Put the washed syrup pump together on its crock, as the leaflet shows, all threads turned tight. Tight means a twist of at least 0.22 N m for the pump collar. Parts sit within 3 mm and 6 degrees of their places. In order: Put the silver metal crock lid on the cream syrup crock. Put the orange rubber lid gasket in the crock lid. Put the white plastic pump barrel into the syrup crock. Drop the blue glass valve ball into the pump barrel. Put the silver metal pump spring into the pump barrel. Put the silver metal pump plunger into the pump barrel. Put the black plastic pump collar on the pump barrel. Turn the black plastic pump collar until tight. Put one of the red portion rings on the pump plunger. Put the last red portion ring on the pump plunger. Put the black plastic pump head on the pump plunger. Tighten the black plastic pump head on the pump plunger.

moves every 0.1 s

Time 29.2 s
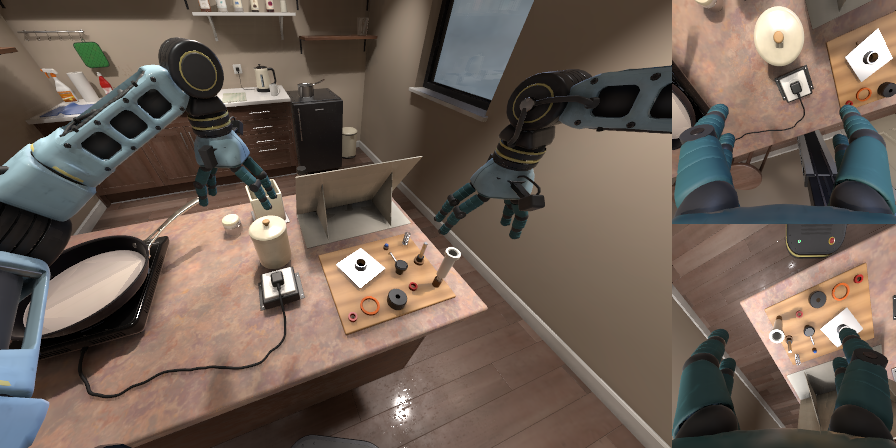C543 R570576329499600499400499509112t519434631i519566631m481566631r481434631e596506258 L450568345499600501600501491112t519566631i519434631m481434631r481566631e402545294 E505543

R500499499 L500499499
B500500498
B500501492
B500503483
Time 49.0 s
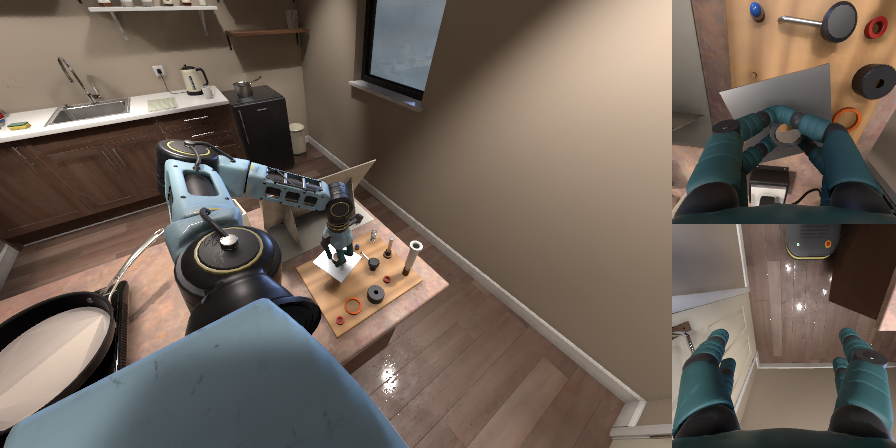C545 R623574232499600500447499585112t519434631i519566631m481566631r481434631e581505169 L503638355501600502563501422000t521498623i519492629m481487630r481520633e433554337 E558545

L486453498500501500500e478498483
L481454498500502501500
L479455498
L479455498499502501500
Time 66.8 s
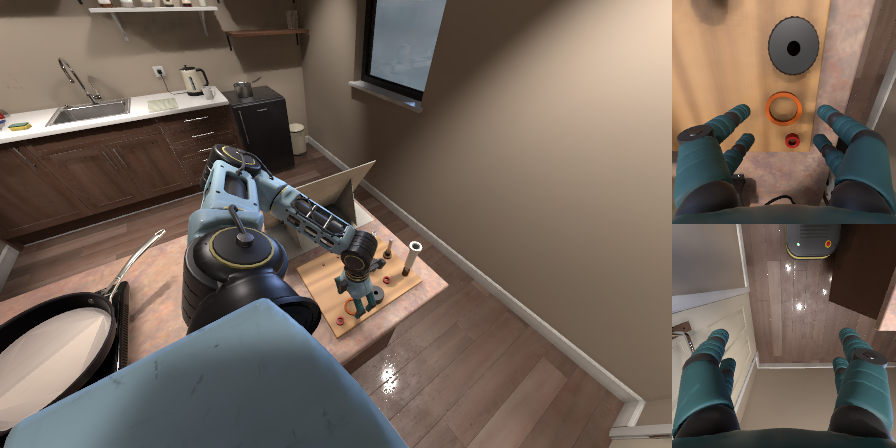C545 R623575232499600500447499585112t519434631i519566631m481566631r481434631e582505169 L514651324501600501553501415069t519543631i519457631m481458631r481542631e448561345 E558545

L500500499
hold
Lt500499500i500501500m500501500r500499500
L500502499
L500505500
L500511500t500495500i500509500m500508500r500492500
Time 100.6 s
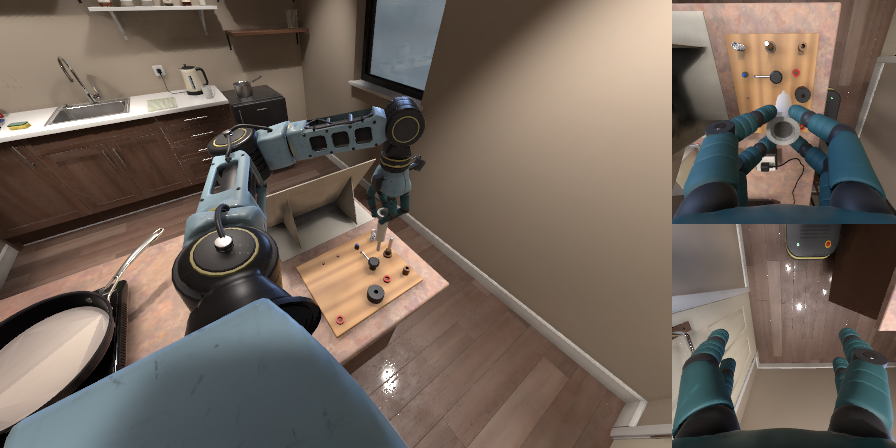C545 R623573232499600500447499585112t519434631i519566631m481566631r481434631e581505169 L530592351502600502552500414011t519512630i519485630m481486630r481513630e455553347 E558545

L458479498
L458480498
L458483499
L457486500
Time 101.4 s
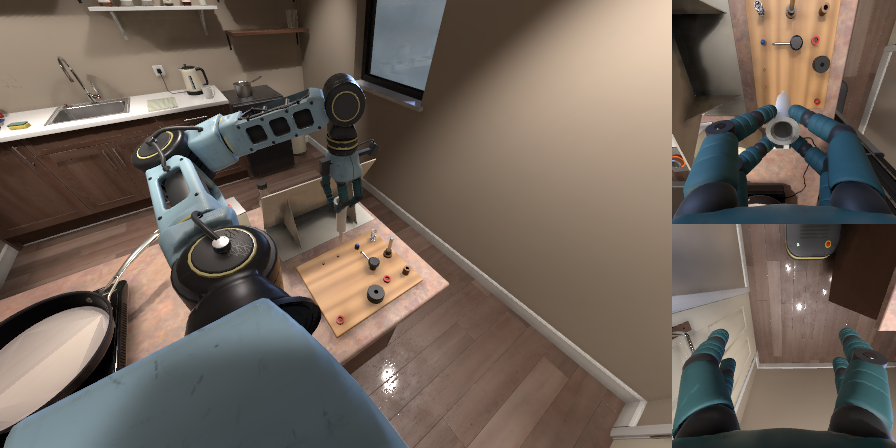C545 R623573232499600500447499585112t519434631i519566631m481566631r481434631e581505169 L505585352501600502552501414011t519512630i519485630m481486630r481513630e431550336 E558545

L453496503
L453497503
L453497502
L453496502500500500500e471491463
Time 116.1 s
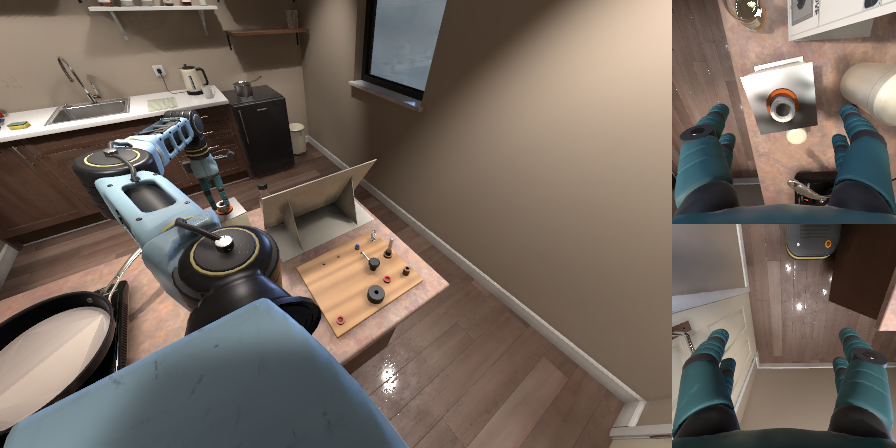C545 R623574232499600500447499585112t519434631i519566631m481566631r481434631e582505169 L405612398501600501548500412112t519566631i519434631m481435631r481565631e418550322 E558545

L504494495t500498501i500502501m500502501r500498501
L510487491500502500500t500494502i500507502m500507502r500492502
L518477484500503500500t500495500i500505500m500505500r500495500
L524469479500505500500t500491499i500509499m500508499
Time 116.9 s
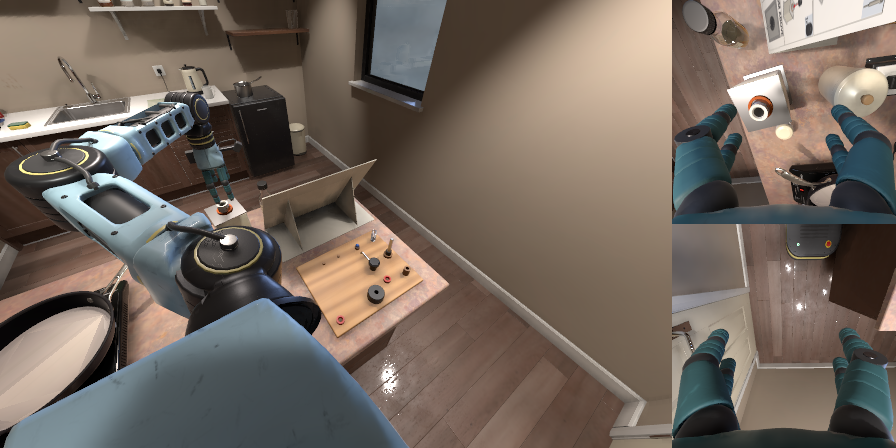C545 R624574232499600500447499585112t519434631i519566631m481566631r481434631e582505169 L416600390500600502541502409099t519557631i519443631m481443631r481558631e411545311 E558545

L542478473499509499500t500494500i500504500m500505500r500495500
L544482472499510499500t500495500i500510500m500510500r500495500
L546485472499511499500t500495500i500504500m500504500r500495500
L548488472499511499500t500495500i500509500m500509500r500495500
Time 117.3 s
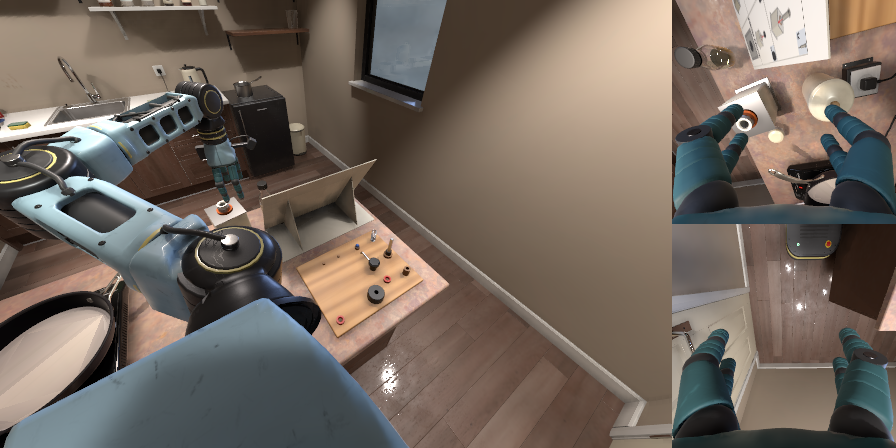C545 R623574232499600500447499585112t519434631i519566631m481566631r481434631e582505169 L431592380500600502530502405082t519549631i519451631m481451631r481551631e409543306 E558545

L550490474499511499500t500495500i500504500m500504500r500495500
L550493476499511499500t500495500i500504500m500504500r500495500e500502502
L551496477499510499500t500495500i500504500m500504500r500495500
L551501479499510499500t500495500i500504500m500504500r500495500
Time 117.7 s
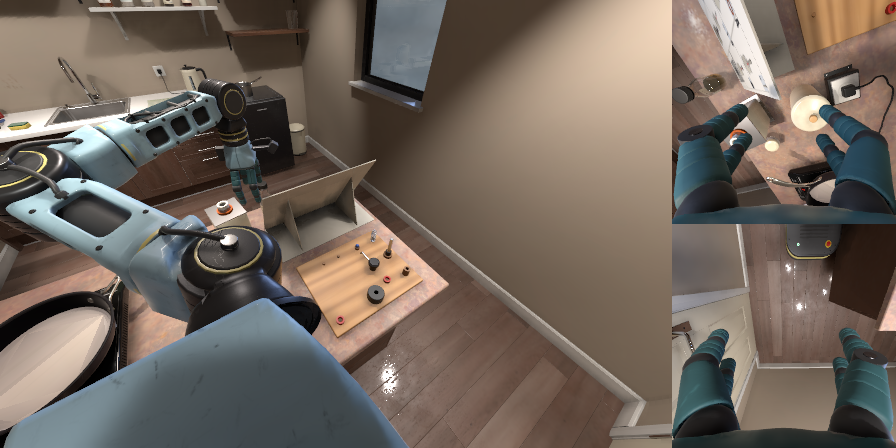C545 R623574233499600500447499585112t519434631i519566631m481566631r481434631e582505169 L447590373500600501519501402072t519544631i519455631m481455631r481545631e409543306 E558545

L553505481499510499500t500495500i500504500m500504500r500495500
L554508483499511499500t500495500i500509500m500504500r500495500
L554510484500511499500t500495500i500504500m500504500r500495500
L554510485500511499500t500495500i500504500m500510500r500495500
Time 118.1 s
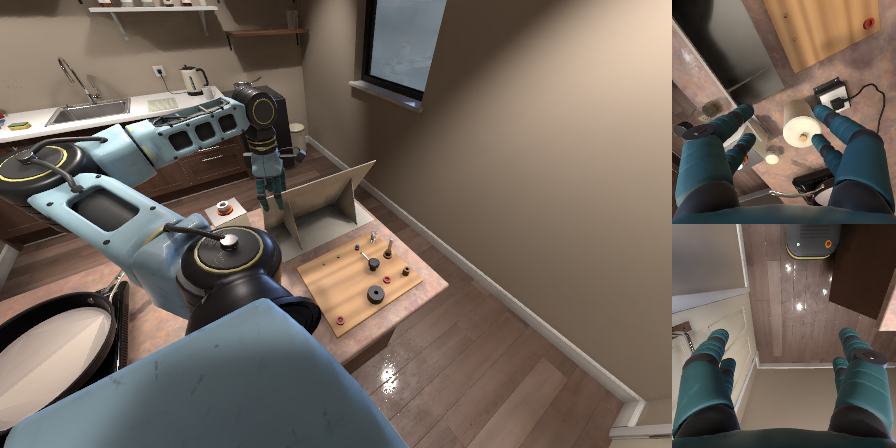C545 R623575232499600500447499585112t519434631i519566631m481566631r481434631e582505169 L462592368500600501509501400061t519538631i519461631m481459631r481541631e411543311 E558545

L553512487500510499500t500495500i500505500m500505500r500495500e515506528
L551514490500510499500t500495500m500505500r500495500
L548519495500510499500t500495500i500505500m500505500r500495500
L545524501500510499500t500495500i500505500r500495500
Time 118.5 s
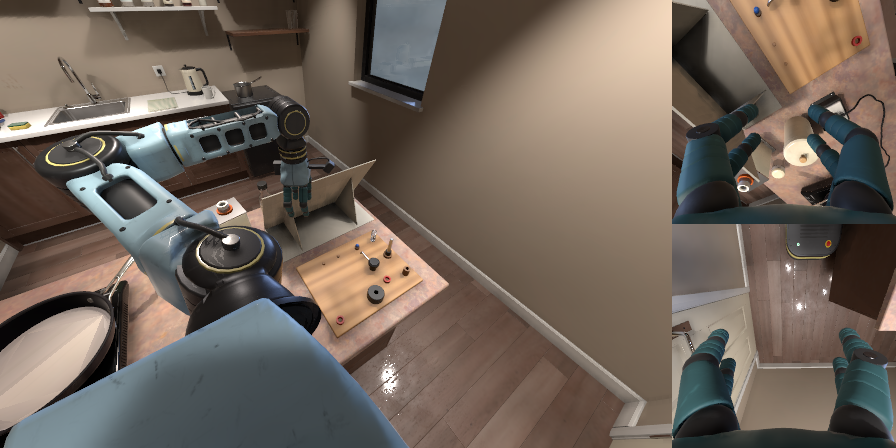C545 R623574232499600500447499585112t519434631i519566631m481566631r481434631e582505169 L480597364501600501496501400050t519532631i519466631m481466631r481535631e416544320 E558545

L542530507500510499500i500505500m500505500r500495500
L539535512500509499500t500496500i500505500m500506500r500495500
L537537515500509499500i500505500r500495500
L536538517500509500500t500497499i500505499m500505499r500496499
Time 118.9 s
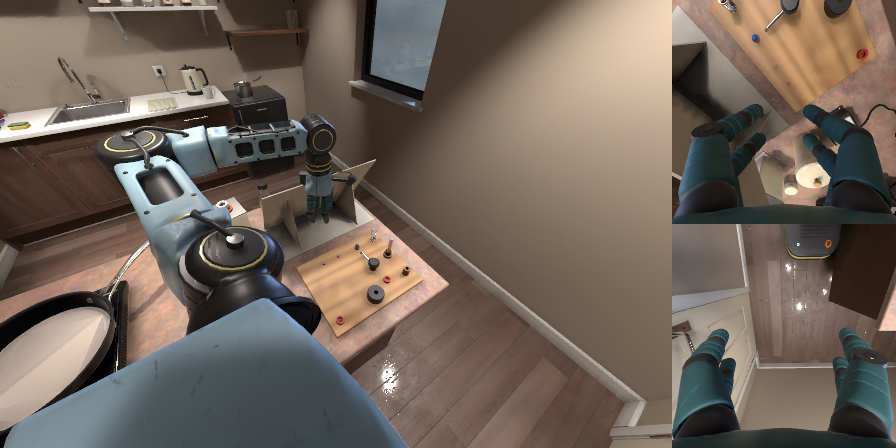C545 R623574232499600500447499585112t519434631i519566631m481566631r481434631e582505169 L493607367501600500486500401040t519527631i519471632m481472632r481529631e425547330 E558545

L536538518501510500500t500493499i500510498m500510498r500490498
L536539518501510500500t500499500i500502500m500502500r500499500
L535538518501510499500t500497500i500506499m500506499r500495499
L533539517501509499500t500499501i500501501m500500501r500498501
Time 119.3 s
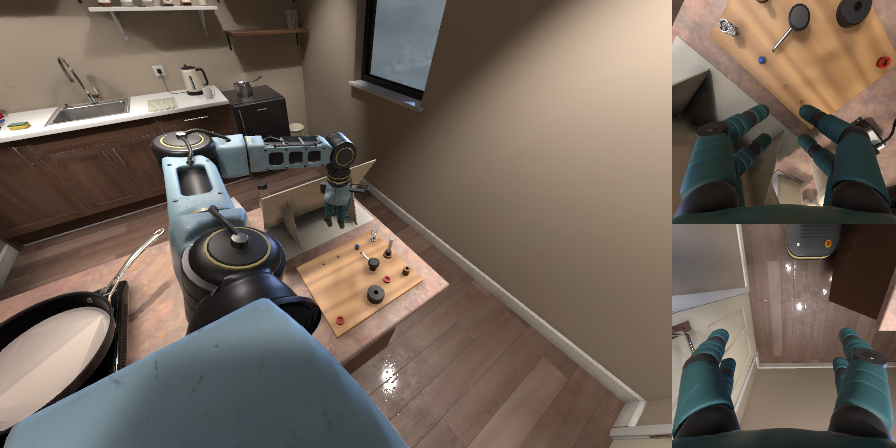C545 R623574232499600500447499585112t519434631i519566631m481566631r481434631e582505169 L503618372500600499477499403030t519523630i519477631m481477631r481524630e436551339 E558545

L530541516501509499500t500498500i500504500m500504500r500497500
L526543516502509499500i500500501m500499501r500499501
L520546514502508499500m500499500
L516547511502506499500
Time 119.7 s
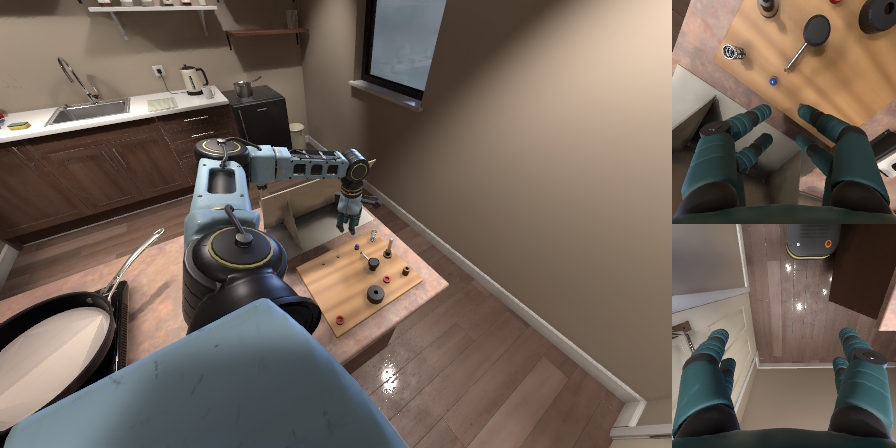C545 R623574232499600500447499585112t519434631i519566631m481566631r481434631e581505169 L514633377501600499466499406027t519522631i519479631m481479631r481522631e447557344 E558545

L511546509501505500500i500499500
L507542507
L504533505501503500500
L502524504
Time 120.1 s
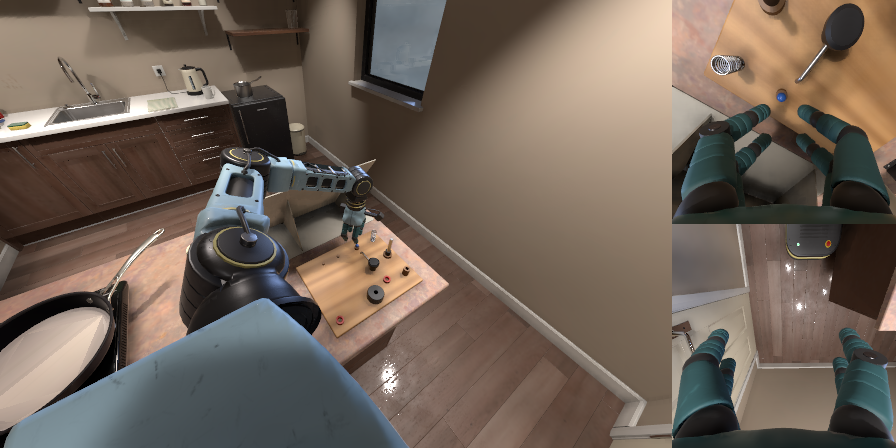C545 R623574232499600500447499585112t519434631i519566631m481566631r481434631e581505169 L517646380501600499462499407027t519522631i519478631m481478631r481522631e454563346 E558545

L500514502
hold
hold
hold
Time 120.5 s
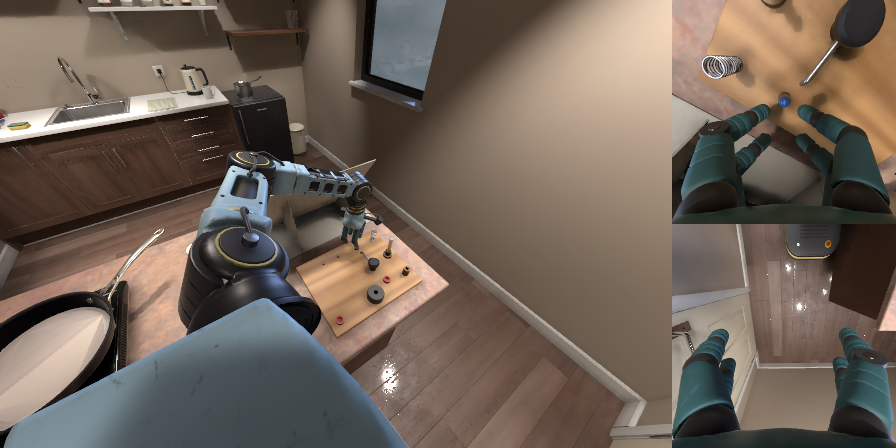C545 R623574232499600500447499585112t519434631i519566631m481566631r481434631e581505169 L517651381501600500461500408027t519522631i519478631m481478631r481522631e456564346 E558545

L500499499
hold
hold
hold
L500499499
L500499500
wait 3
L499502498i500502500m500501500r500498500
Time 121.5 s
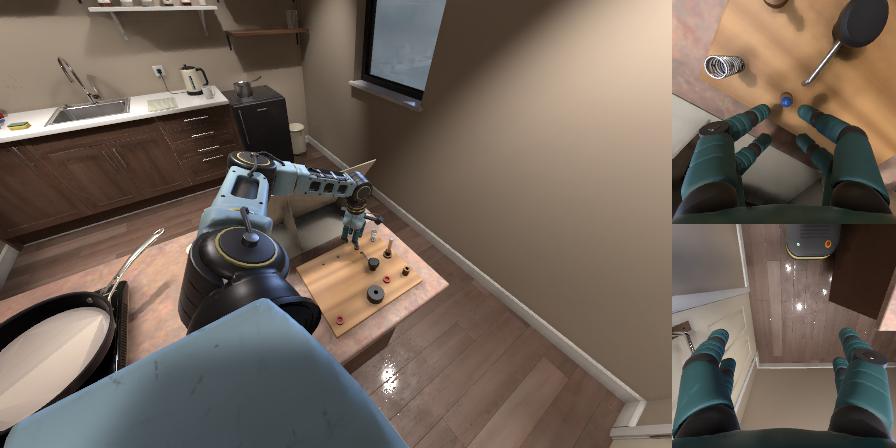C545 R623574232499600500447499585112t519434631i519566631m481566631r481434631e581505169 L517651381501600500461500408027t519522631i519478631m481478631r481522631e456564346 E558545

L499505498500501499500r500499500
L498509497t500497499i500507498m500506498r500494498
L498512497501501499500t500498501i500501500m500502500r500499500
L498514497t500498500i500505499m500504499r500495499
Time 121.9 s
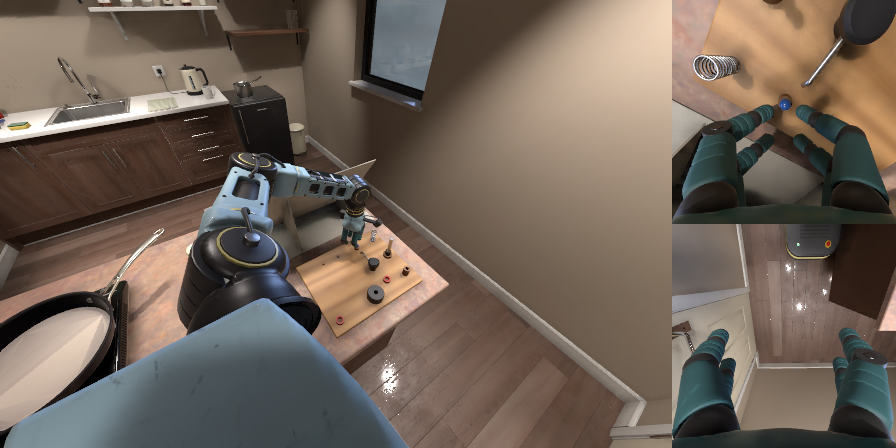C545 R623574232499600500447499585112t519434631i519566631m481566631r481434631e581505169 L517654381502600500460501408022t519520631i519482631m481481630r481519630e456565346 E558545

L499514497t500502501i500499501m500498501r500501501
L499511498t499500500i500499500m500499500
L499508498m500499501
Lt500499500i500498500
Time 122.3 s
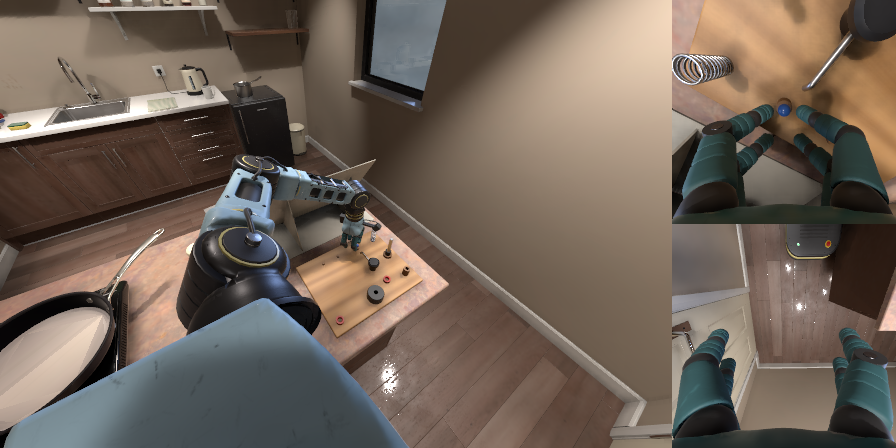C545 R623574232499600500447499585112t519434631i519566631m481566631r481434631e581505169 L517658381502600501460501408023t518520631i519481631m481480631r481519631e457566346 E558545

hold
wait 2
L500500499i500501500m500501500r500499500
Lt500496499i500506498m500506498r500493498
Lt499500500i500500501m500501500r500499500
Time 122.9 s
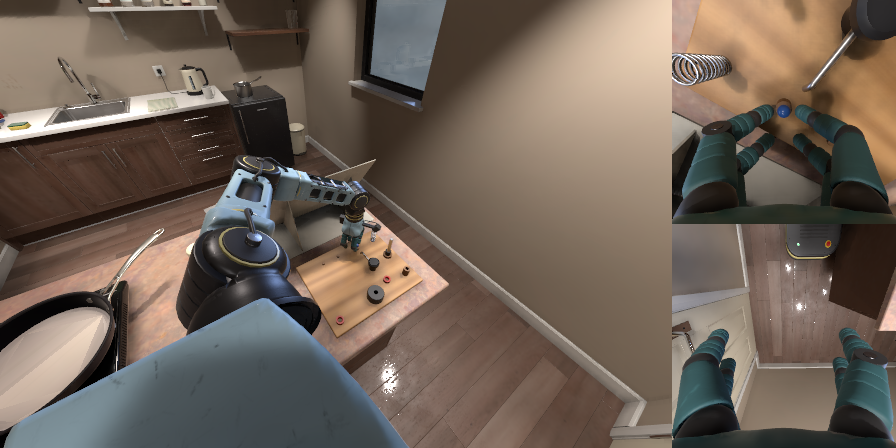C545 R623574232499600500447499585112t519434631i519566631m481566631r481434631e581505169 L517658381502600501460501408021t519519631i519482631m481481631r481518631e457567346 E558545

L500500499t500496499i500505499m500506498r500494498
Lt500500501i500499501m500499501r500502501
hold
L500499498
Le503497501
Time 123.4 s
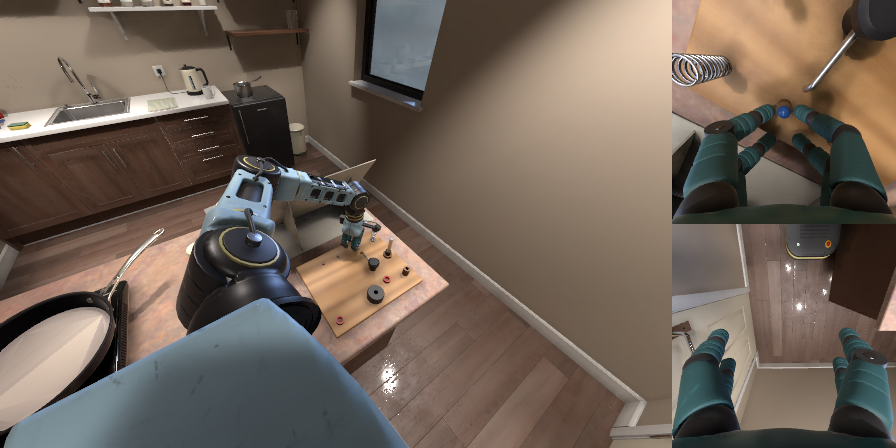C545 R623574232499600500447499585112t519434631i519566631m481566631r481434631e581505169 L517659381502600501460501408019t518518631i519483631m481483631r481518631e457567346 E558545

hold
hold
hold
hold
Lt500494500i500505500m500505500r500494500
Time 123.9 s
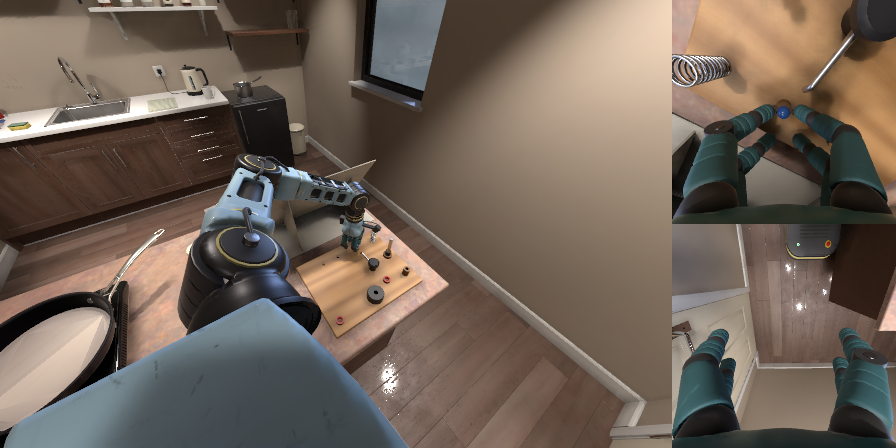C545 R623574232499600500447499585112t519434631i519566631m481566631r481434631e581505169 L517659381502600501460501408019t518518631i519483631m481483631r481518631e458566346 E558545

hold
Lt500494500i500505500m500506500
Lt500499500i500501500m500506500r500494500
Lt500499499m500505500r500494500
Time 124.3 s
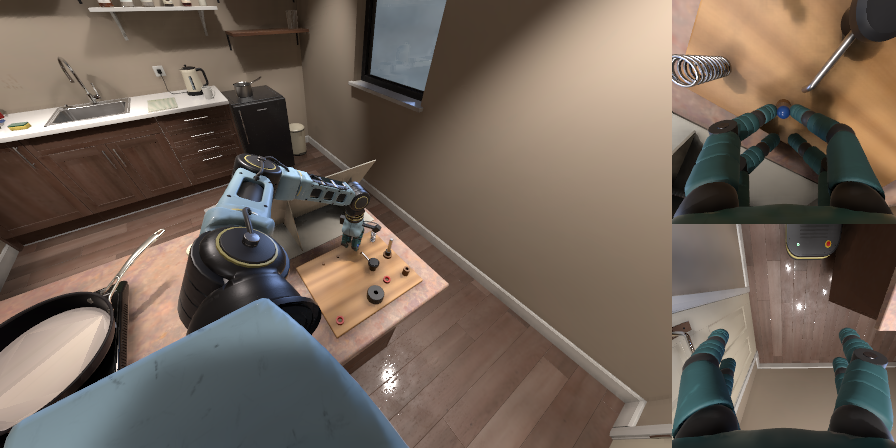C545 R623574232499600500447499585112t519434631i519566631m481566631r481434631e581505169 L517659381502600501460501408012t518513632i519485632m481488631r481512631e458566347 E558545

Lm500506500r500494500
Lm500506500r500494500
Lt500496499i500505498m500503498r500497498
Lt500494498i500508497m500505497r500495497
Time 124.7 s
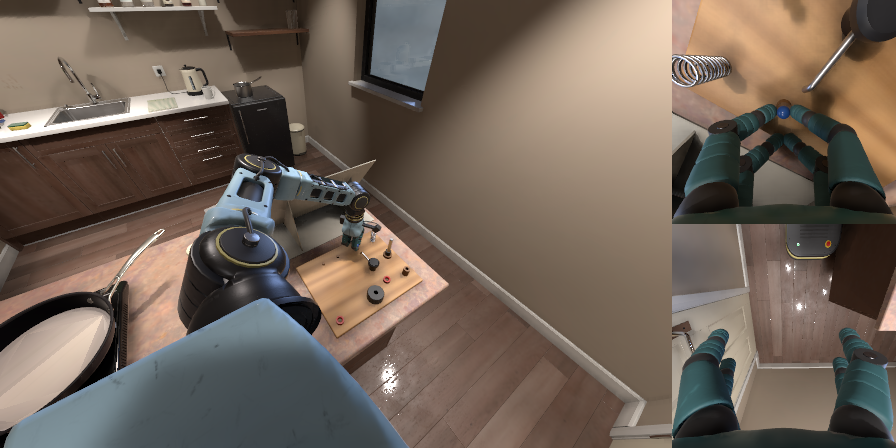C545 R623574232499600500447499585112t519434631i519566631m481566631r481434631e581505169 L517659381502600501460501408012t518513631i519485631m481493632r481507632e458566347 E558545

hold
Lt500494498i500508497r500495497
Lm500505498
L500498499
L500496499
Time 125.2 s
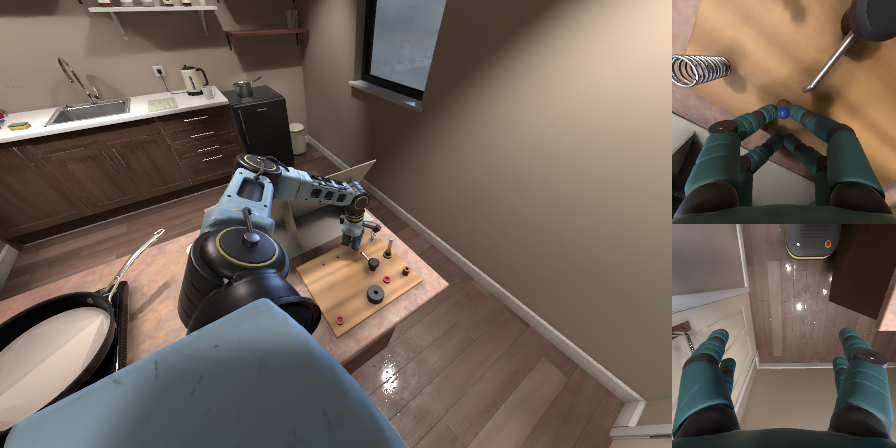C545 R623574232499600500447499585112t519434631i519566631m481566631r481434631e581505169 L517659381502600501460501408009t518512631i519486631m481494630r481506630e458566347 E558545

L500494499
L500493499
hold
hold
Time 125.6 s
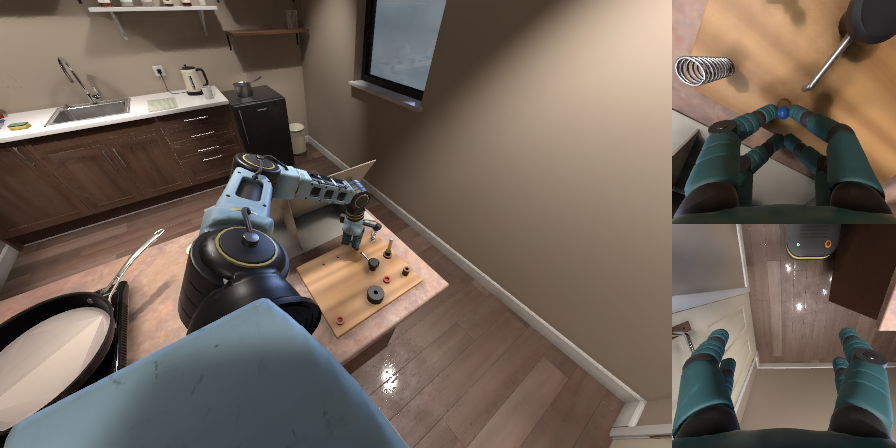C545 R623574232499600500447499585112t519434631i519566631m481566631r481434631e581505169 L517657381502600501460501408009t518512631i519486631m481494630r481506630e457566346 E558545

L499498499
hold
hold
L499492499
L499484499
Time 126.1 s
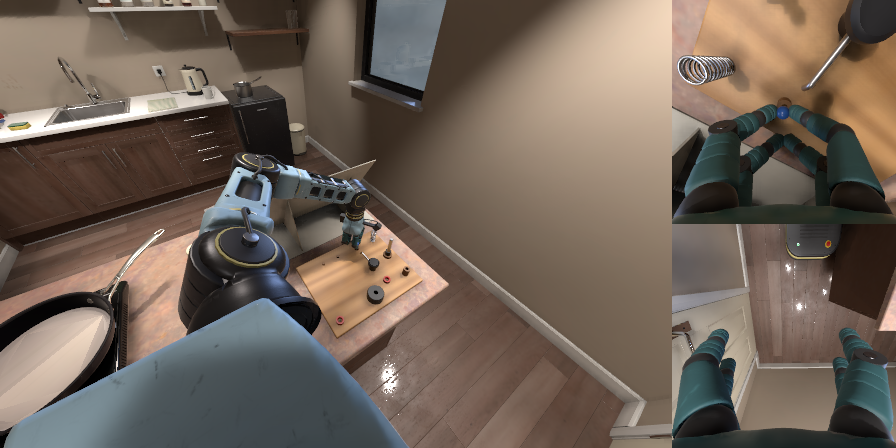C545 R623574232499600500447499585112t519434631i519566631m481566631r481434631e581505169 L517657381502600501460501408009t518512631i519486631m481494630r481506630e457565346 E558545

L498472499
L498463498
L495457496
L492455494
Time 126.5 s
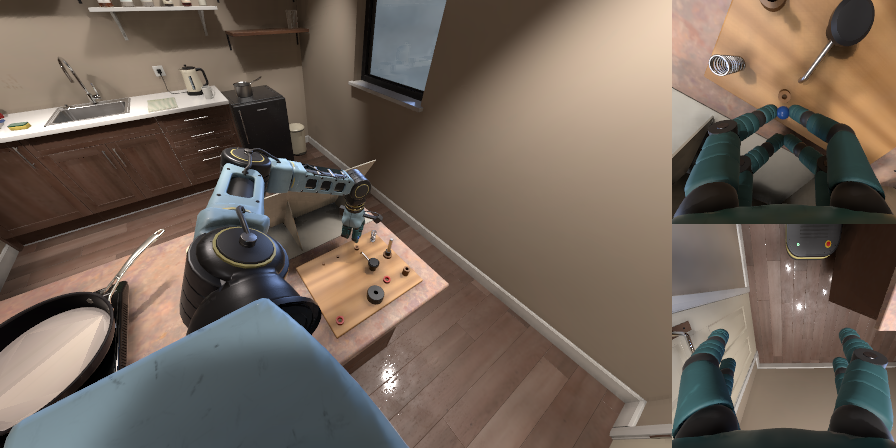C545 R623574232499600500447499585112t519434631i519566631m481566631r481434631e581505169 L517646381502600501460502408009t518512631i519486631m481494630r481506630e453562346 E558545

L487456490
L483457487499499500500
L478459484
L475460483
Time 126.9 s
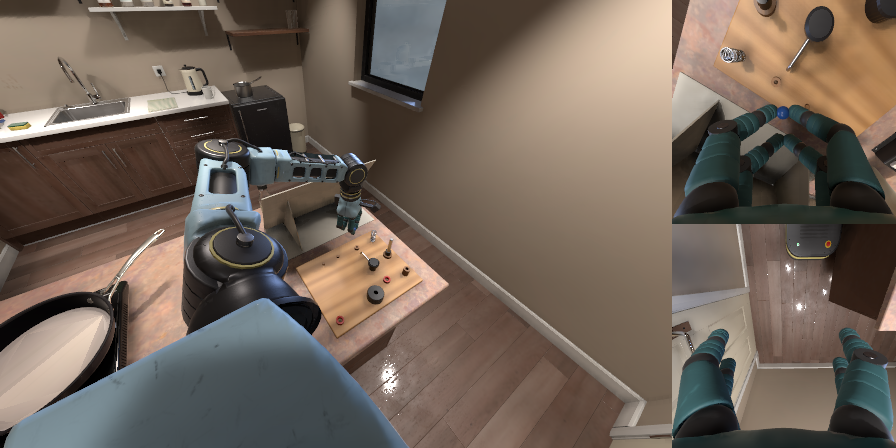C545 R623574232499600500447499585112t519434631i519566631m481566631r481434631e581505169 L512633378502600501461502408009t518512631i519486631m481494630r481506630e445556344 E558545

L473461481499499501500
L473462480
L472463479e471488481
L472463480
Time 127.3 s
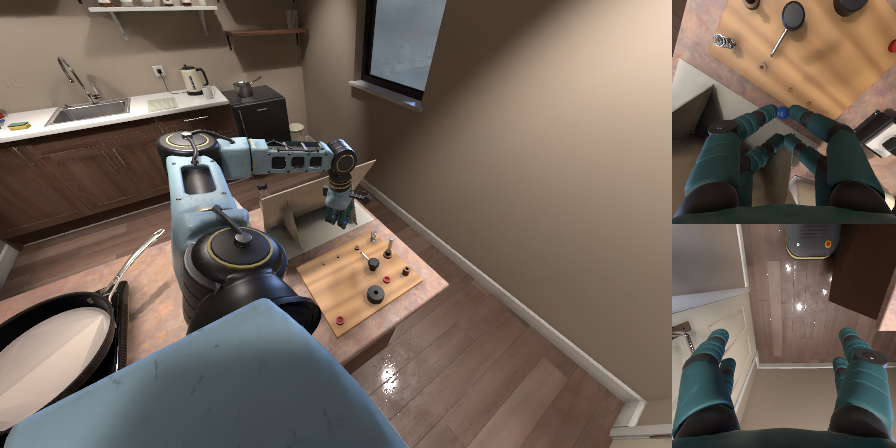C545 R623574232499600500447499585112t519434631i519566631m481566631r481434631e582505169 L505622373502600501461502408009t518512631i519486631m481494630r481506630e435551338 E558545

L471463480499499501500
L471462480
L471463480e475492477
L471463480499499500500
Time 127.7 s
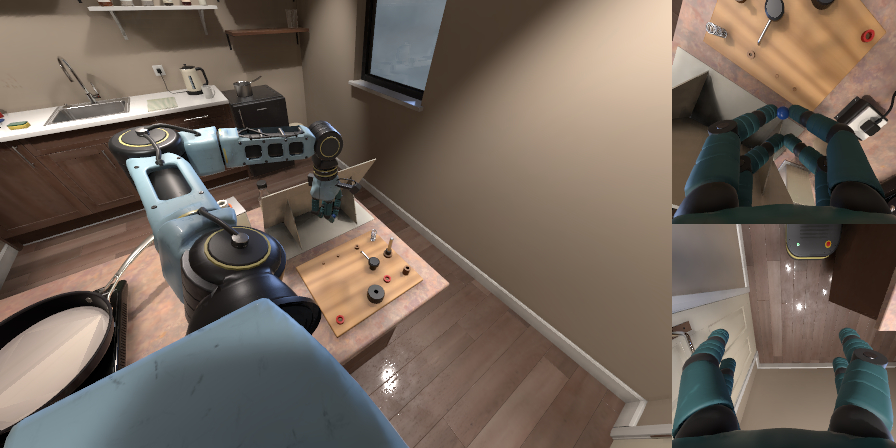C545 R623573232499600500447499585112t519434631i519566631m481566631r481434631e581505169 L495608366502600501462502407009t518512631i519486631m481494630r481506630e426546331 E558545

L471465482
L470467484
L467470488499499501500
L464474492
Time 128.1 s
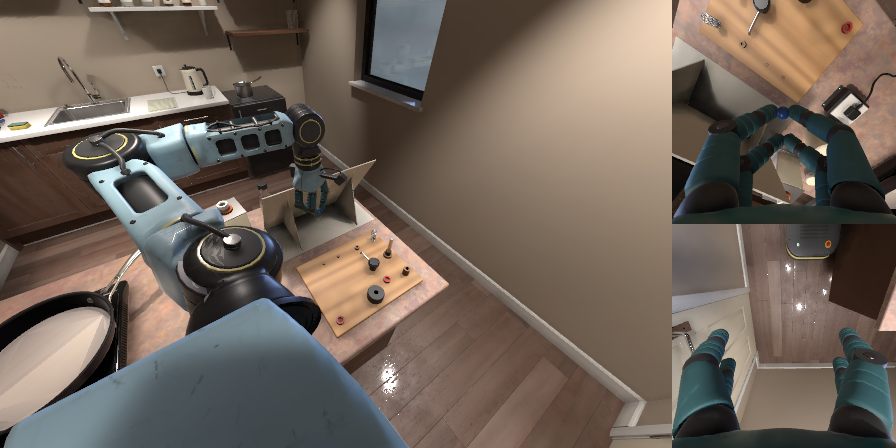C545 R623574232499600500447499585112t519434631i519566631m481566631r481434631e582505169 L485598362502600501463502407009t518512631i519486631m481494630r481506630e418545322 E558545

L460479497499499501500
L458483502
L455487506499499500500
L454490510500498500500e489501478
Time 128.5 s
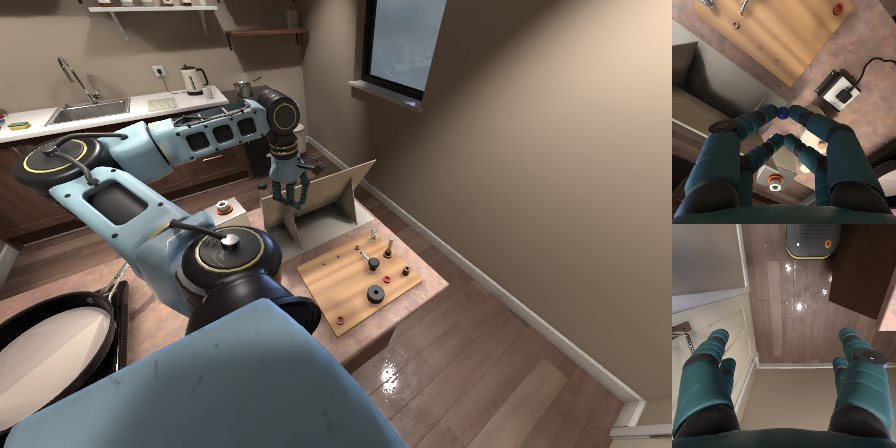C545 R623574232499600500447499585112t519434631i519566631m481566631r481434631e582505169 L472592363502600500464501407009t518512631i519486631m481494630r481506630e413543314 E558545

L454492511
L453492511
L453492512500499501500
L452494513500499501500
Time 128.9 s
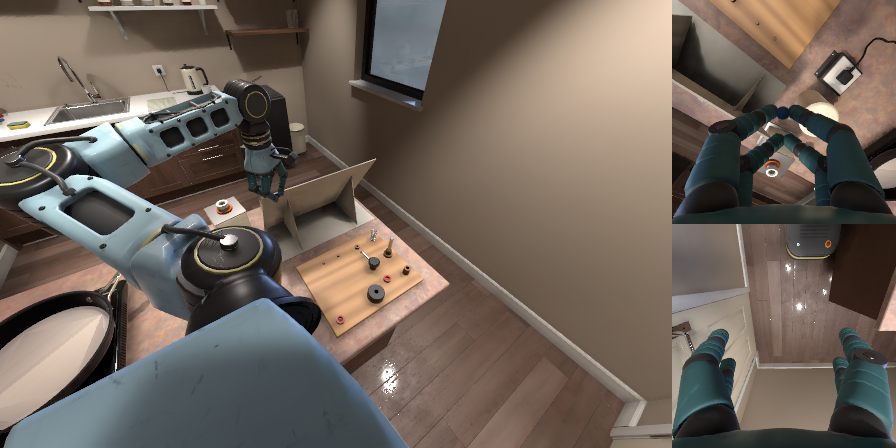C545 R623573232499600500447499585112t519434631i519566631m481566631r481434631e582505169 L458589367502600500465501406009t518512631i519486631m481494630r481506630e410543307 E558545

L453496514500499501500
L454498516
L455501517500499501500
L455503518500498501500
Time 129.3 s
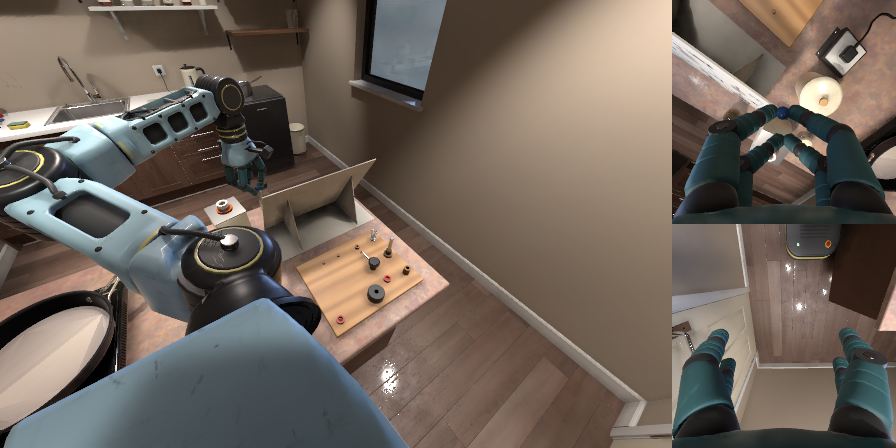C545 R623573232499600500447499585112t519434631i519566631m481566631r481434631e582505169 L443588372502600499466500406009t518512631i519486631m481494630r481506630e409542305 E558545

L455505519
L456507520501498501500
L456508521
L457508521
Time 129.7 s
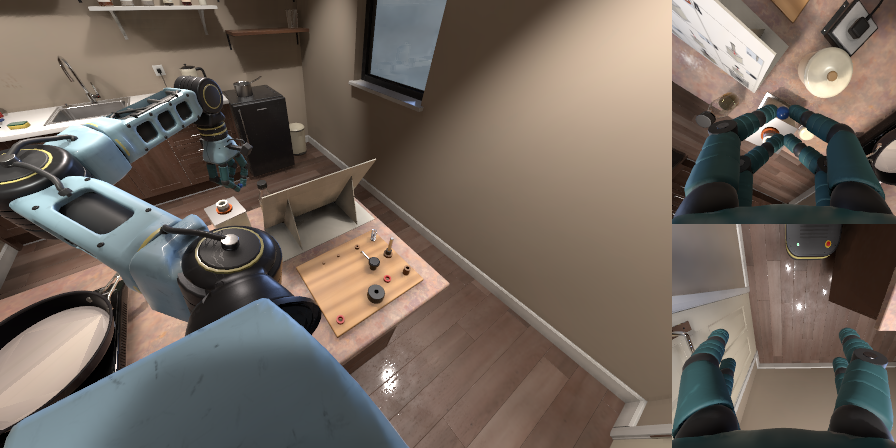C545 R623573232499600500447499585112t519434631i519566631m481566631r481434631e582505169 L430590379502600499468500405009t518512631i519486631m481494630r481506630e409543307 E558545

L458509522501499501500
L459512522
L462516522501498501500
L463521521
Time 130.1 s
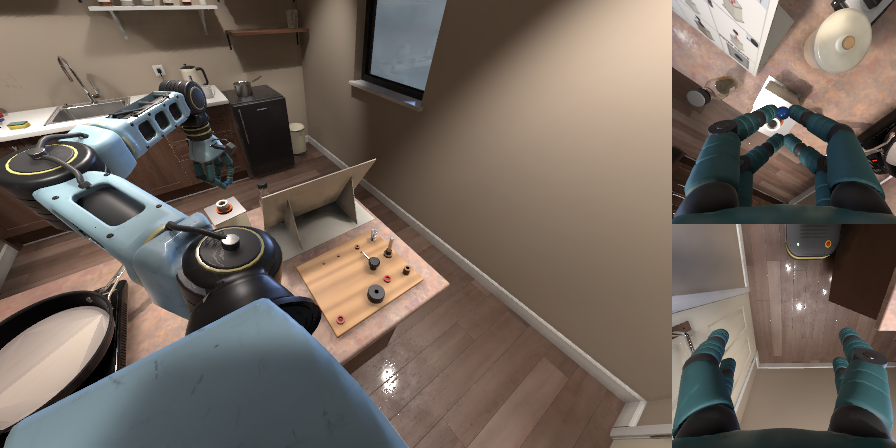C545 R623573232499600500447499585112t519434631i519566631m481566631r481434631e582505169 L417594387502600499469500405009t518512631i519486631m481494630r481506630e412544312 E558545

L465524520501498501500
L467528519501498501500
L470531519501498501500
L473532517501498501500
